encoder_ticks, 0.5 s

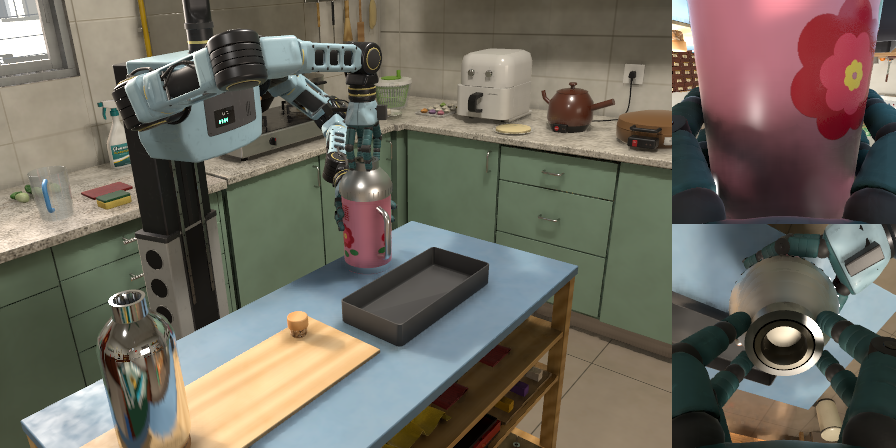R joints 110 10 -103 87 -70 82 155, 443 29 257, 0 0 -100, -15 99 0, 48, tips 18 -32 131, 19 32 131, -19 34 132, -19 -32 132. L joints 23 54 -68 122 -34 -19 -12, 443 31 123, 67 -69 -26, 72 70 0, 106, tips 19 61 131, 19 -62 132, -19 -65 130, -19 63 131. Torso joints 792. Base. Camera 968 -1138 627, -43 82 -38, 90 44 -5
3300,2160,881,3039,1254,2986,3815,48,18,-32,131,19,32,131,-19,34,132,-19,-32,132,2308,2663,1271,3437,1663,1828,1916,106,19,61,131,19,-62,132,-19,-65,130,-19,63,131,792,0,0,2048

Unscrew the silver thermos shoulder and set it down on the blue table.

3293,2161,888,3038,1247,2992,3727,28,18,-5,123,19,-5,117,-19,-5,117,-19,4,118,2307,2664,1272,3437,1663,1829,1918,91,19,31,134,19,-21,134,-19,-20,134,-19,18,133,792,0,0,2048
